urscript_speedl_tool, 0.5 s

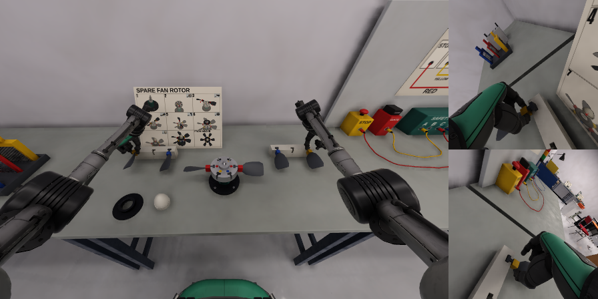R 403 460 503, 0 100 0, 100 0 1, 19, tips 15 23 124, 15 71 126, 6 43 74, -10 41 65, -21 39 59. L -407 473 487, 0 100 1, 100 0 2, 2, tips 14 -35 124, 16 -59 126, 7 -44 63, -10 -42 56, -22 -42 51. Base. Head 0 39. Camera 536, 0 69 73, 100 0 0

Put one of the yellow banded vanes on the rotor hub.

speedl(in_tool([0.000, 0.000, 0.000, 0.00, 0.00, 0.00]), a=5) # right
rq_move(205) # right
set_thumb([0.000, 0.000, 0.000]) # right
set_index([0.000, 0.000, 0.000]) # right
set_middle([0.000, 0.000, 0.000]) # right
set_ring([0.000, 0.000, 0.000]) # right
set_little([0.000, 0.000, 0.000]) # right
speedl(in_tool([-0.001, 0.000, -0.024, 0.00, 0.00, 0.00]), a=5) # left
rq_move(255) # left
set_thumb([0.000, 0.000, 0.000]) # left
set_index([0.000, 0.000, 0.000]) # left
set_middle([0.000, -0.002, -0.002]) # left
set_ring([-0.002, -0.003, -0.001]) # left
set_little([0.000, 0.000, 0.000]) # left
set_base([0.000, 0.000, 0.000])
set_head([0.00, 0.00])
